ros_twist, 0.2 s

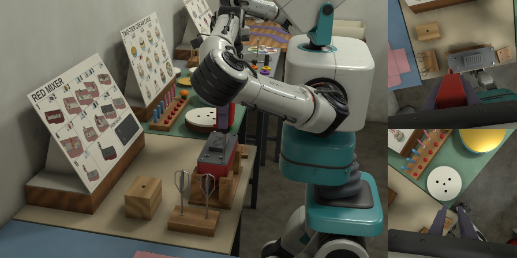R 351 -329 1048, 0 0 -100, -87 -50 0, 30. L 282 144 1073, 0 0 -100, -6 -100 0, 42. Base. Camera 114 1247 1549, 20 -89 -41, -97 -23 1

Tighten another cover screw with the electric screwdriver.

right_twist: {linear: {x: 0.000, y: 0.000, z: 0.000}, angular: {x: 0.00, y: 0.00, z: 0.00}}
right_gripper: {position: 0.030}
left_twist: {linear: {x: -0.001, y: -0.005, z: -0.006}, angular: {x: 0.00, y: -0.01, z: -0.03}}
left_gripper: {position: 0.032}
cmd_vel: {linear: {x: 0.000, y: 0.000}, angular: {z: 0.00}}
